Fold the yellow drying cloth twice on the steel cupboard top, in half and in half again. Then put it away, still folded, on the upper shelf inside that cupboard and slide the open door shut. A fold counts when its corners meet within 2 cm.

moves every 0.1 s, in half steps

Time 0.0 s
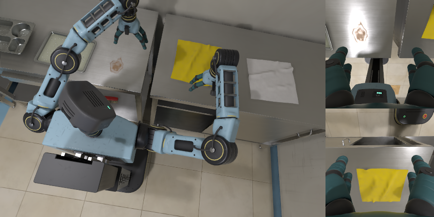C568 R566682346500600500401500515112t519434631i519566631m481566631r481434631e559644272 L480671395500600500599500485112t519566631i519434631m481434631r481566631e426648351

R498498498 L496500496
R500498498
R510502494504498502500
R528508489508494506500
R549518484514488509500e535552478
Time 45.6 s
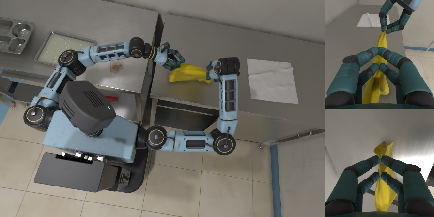C568 R580692373507589546484546413000t519494631i519510630m481509631r481493631e579685287 L538688380593537497497500400000t519502632i519492633m481491632r481506632e414688372

R470480367518500499500e479520359 L470480367
R470492363514500499500e469528361 L470492363
R469498361512498499500e454538368 L470498363
R470504363510498502500e444546372 L470504363
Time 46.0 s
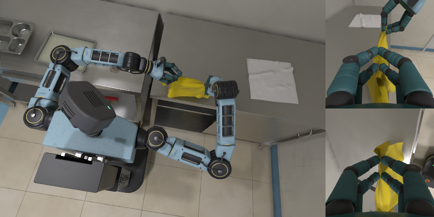C568 R575690352509584554485554417000t519494631i519510630m481509631r481493631e575689264 L534686360593537497497500400000t519502632i519492633m481491632r481506632e409681373

R468516367504498502500e436548383 L470514365
R473536383494500502500e437542403 L472534381
R478568415476500505500e455524436 L480568415
R488596451462500508500e477502469 L488596449
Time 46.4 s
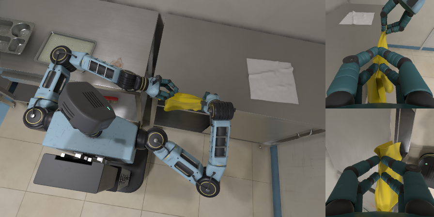C568 R572697335508586551485551416000t519494631i519510630m481509631r481493631e566696248 L530692342593537497497500400000t519502632i519492633m481491632r481506632e409682373

R493610480454498508500e498482498 L495612476
R498606496454498508500e511474512 L498610490
R498590500460500506500e517476521 L498594496
R496568500470500503500 L496570498
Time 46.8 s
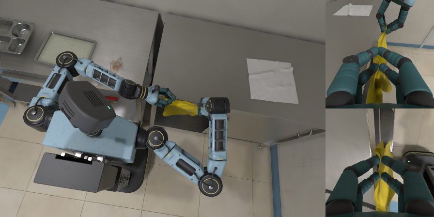C568 R571713334504595530483530406000t519494631i519510630m481509631r481493631e566693248 L530709341593537496496500400000t519502632i519492633m481491632r481506632e409693373

R496540498 L496542498
R498518498490500500500
hold
L498502498
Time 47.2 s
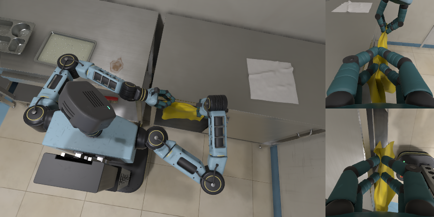C568 R571717334503597524483524404000t519494631i519510630m481509631r481493631e567692250 L530713341593537496496500400000t519502632i519492633m481491632r481506632e409697373

hold
hold
hold
hold
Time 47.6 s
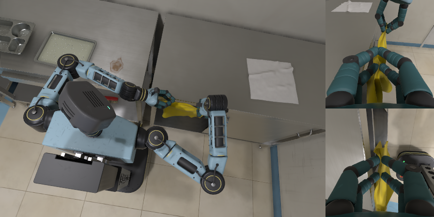C568 R571717334503597524483524404000t519494631i519510630m481509631r481493631e567692250 L530713341593537496496500400000t519502632i519492633m481491632r481506632e409697373

hold
hold
hold
hold
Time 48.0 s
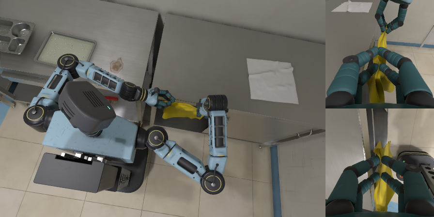C568 R571717334503597524483524404000t519494631i519510630m481509631r481493631e567692250 L530713341593537496496500400000t519502632i519492633m481491632r481506632e409697373

hold
hold
hold
hold
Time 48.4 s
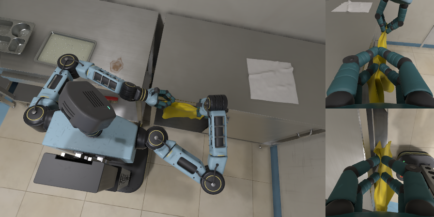C568 R571717334503597524483524404000t519494631i519510630m481509631r481493631e567692250 L530713341593537496496500400000t519502632i519492633m481491632r481506632e409697373

hold
hold
hold
hold
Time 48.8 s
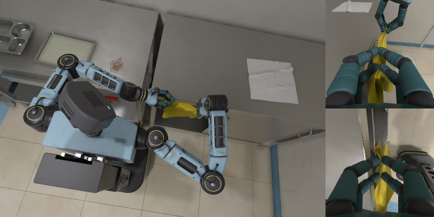C568 R571717334503597524483524404000t519494631i519510630m481509631r481493631e567692250 L530713341593537496496500400000t519502632i519492633m481491632r481506632e409697373

hold
hold
hold
hold
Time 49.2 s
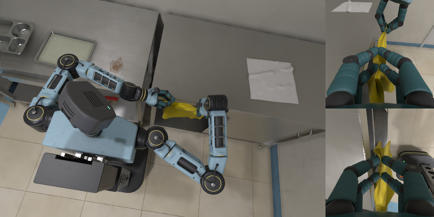C568 R571717334503597524483524404000t519494631i519510630m481509631r481493631e567692250 L530713341593537496496500400000t519502632i519492633m481491632r481506632e409697373

hold
hold
hold
hold
